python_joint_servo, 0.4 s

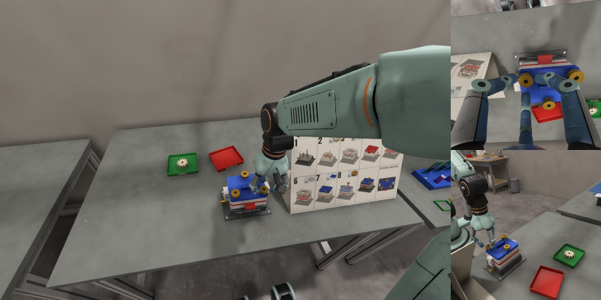R joints 3 -4 122 1 52 -51, 337 -16 142, -1 0 -100, 66 75 -1, 35, tips 0 -25 146, 22 13 147, -22 13 147. Torso joints 187. Base. Camera 56 188 619, 69 -19 -70, -27 -96 0
arm.servo_j([0.048, -0.063, 2.121, 0.010, 0.904, -0.896])
arm.gripper.move(0.035)
arm.move_thumb(0.000, -0.025, 0.146)
arm.move_index(0.022, 0.013, 0.147)
arm.move_middle(-0.022, 0.013, 0.147)
torso.move(0.187)
base.move(0.000, 0.000, 0.000)

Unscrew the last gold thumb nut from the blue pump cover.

arm.servo_j([0.051, -0.064, 2.123, 0.018, 0.902, 0.011])
arm.move_middle(-0.023, 0.013, 0.147)
